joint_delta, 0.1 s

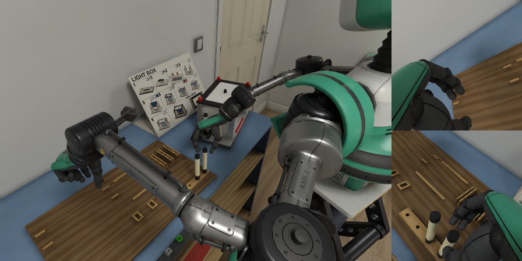R joints 79 -8 -93 90 54 -53 68, 297 307 1019, -24 24 -94, 71 71 0, 32, tips 15 24 124, 24 71 125, 6 71 125, -10 40 66, -21 39 60. L joints 100 129 -85 104 84 -65 6, 239 671 1131, 1 0 -100, -86 -51 -1, 32, tips 15 -23 125, 24 -70 125, 7 -71 125, -10 -40 66, -21 -39 59. Torso joints 354. Base. Camera -204 629 1554, 69 -39 -60, -50 -87 -1

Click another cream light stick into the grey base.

R499500500500499500501497t500502500i500497500m500498500r500500500l500500499 L500500500500500500500501t500500500i500500500m500500500r500500500l500500500 B500500500
